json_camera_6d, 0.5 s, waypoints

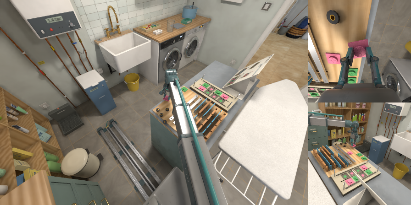R 109 -49 935, 0 61 79, -79 -49 38, 32. Base. Camera 1613, 0 -62 -79
{"arm": {"position": [0.109, -0.049, 0.935], "rotation": [-0.618, 0.618, -0.485, -0.786, -0.490, 0.377], "gripper": 0.032}, "base": [0.000, 0.000, 0.000]}

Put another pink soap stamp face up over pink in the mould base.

{"arm": {"position": [0.297, -0.107, 0.953], "rotation": [-0.737, 0.547, -0.397, -0.676, -0.595, 0.434], "gripper": 0.001}, "base": [0.000, 0.000, 0.000]}
